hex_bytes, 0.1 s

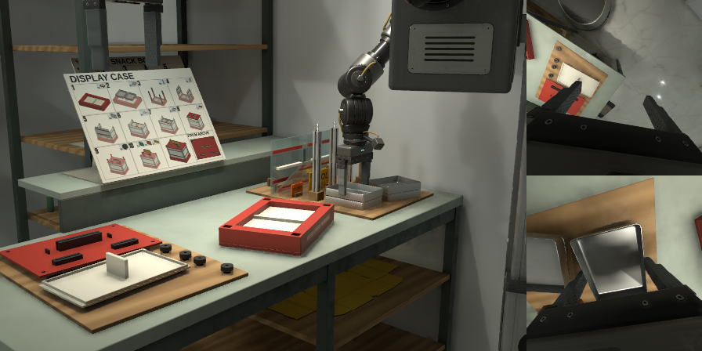R 248 401 1633, 0 100 0, -66 0 -75, 100. L -180 28 831, 0 100 0, -38 0 -93, 110. Base. Camera 454, 0 22 98, 100 0 0

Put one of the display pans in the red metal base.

8008097DA80080080025A800800800800800800000800800800
